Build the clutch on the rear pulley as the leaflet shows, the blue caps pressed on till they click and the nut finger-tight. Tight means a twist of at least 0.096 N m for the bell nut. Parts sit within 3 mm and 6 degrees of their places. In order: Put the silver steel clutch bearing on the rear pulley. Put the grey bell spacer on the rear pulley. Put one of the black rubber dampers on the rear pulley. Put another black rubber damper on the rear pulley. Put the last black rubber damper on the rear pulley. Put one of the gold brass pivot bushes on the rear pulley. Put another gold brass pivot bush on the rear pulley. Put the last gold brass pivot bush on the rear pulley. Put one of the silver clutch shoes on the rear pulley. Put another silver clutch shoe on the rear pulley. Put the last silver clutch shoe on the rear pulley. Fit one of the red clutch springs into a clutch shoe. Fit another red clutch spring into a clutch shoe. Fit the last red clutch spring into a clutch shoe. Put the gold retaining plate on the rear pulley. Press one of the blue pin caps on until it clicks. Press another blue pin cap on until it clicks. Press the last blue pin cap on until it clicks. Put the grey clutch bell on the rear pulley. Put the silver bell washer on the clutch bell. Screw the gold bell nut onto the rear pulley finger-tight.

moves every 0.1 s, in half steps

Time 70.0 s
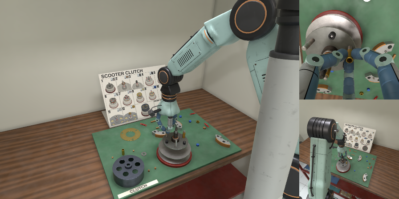C528 R523629419501600499486501599007t500489646i511507646m490505647e566509369

R500528497
R501518499t500504498i495496497m505497497
Rt500501499i498498499m502499499
Rt500498500i501500500m499500500
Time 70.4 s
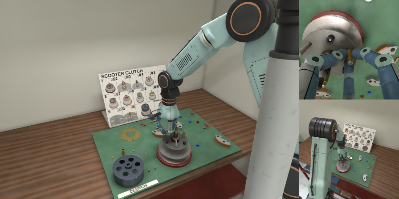C528 R523632419500600499486501599008t500489646i511507647m489506647e564510371

Rt500496500i503501500m497501500
Rt500495500i505502500m496502500
Rt500495501i505502500m496503500
Rt500496500i502501500m497502500
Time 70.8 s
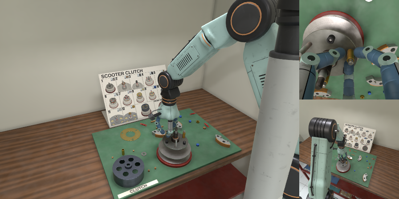C528 R523632419500600499486501599017t500484646i515509647m486508647e565510371

Rt500498500
hold
hold
R499478499
R494456497
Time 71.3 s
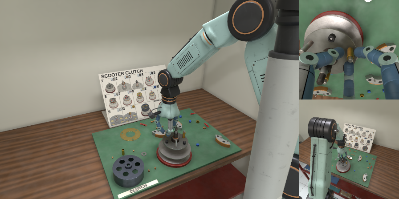C528 R523629419500600499486501599020t500482646i516509647m484509647e565509370

R484446496
R469450497t500498500i502501500m499501500
R442476496
R415504492500502500500
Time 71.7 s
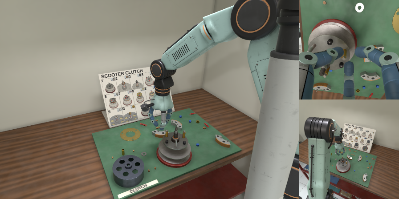C528 R516621418500600499487501599022t500481646i517510647m483509647e565508367

R404522489
R404528486
R405532485501500501500
R407536486
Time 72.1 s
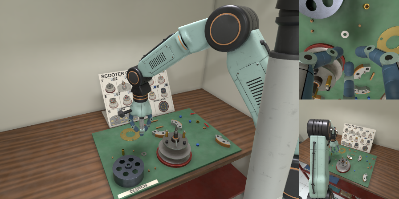C528 R495626415501600499487501599023t500480646i517510647m483510647e552516371

R408542488
R414544491500502503500
R436546493
R460548495
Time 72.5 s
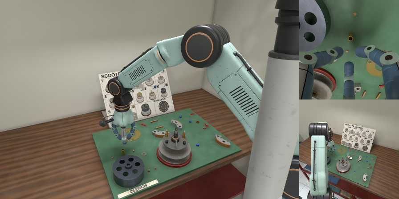C528 R477636413501600499488501599023t500480646i518510647m483510647e539527374

R482540499
R494530500501500501500
R500516500
R500504500
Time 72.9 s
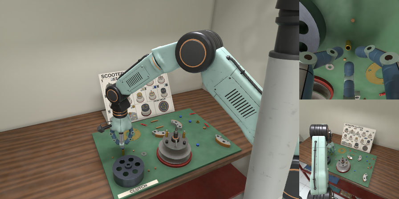C528 R474643412500600500488500599023t500480646i518510647m483510647e535531375

hold
hold
R501518499500516500500
R503536497500528500500
R503542497500520500500
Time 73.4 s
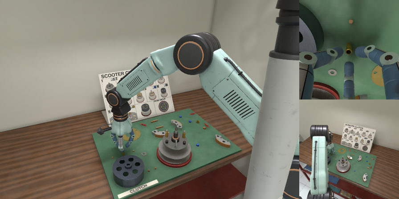C528 R474648412500600500501500600023t500480646i518510647m483510647e534532376

R501538499
R501526499
R501514499
hold
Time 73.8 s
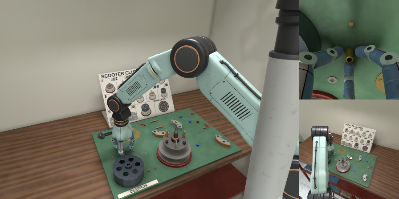C528 R475652412500600500502500600023t500480646i518510647m483510647e533535377

hold
Rt500505500i496497500m505497500
hold
Ri496497500m505497500
Rt500505500i495498500m505497500
